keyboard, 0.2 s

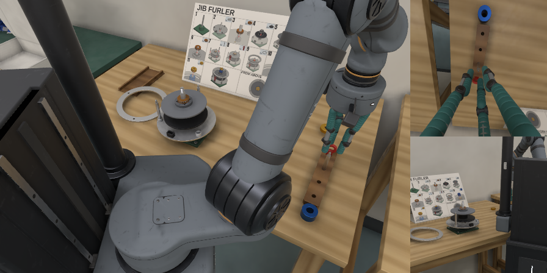R 293 519 474, 0 100 0, -94 0 -33, 26. Base. Camera 631, -4 70 71, 100 6 0

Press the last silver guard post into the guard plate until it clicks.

> f17
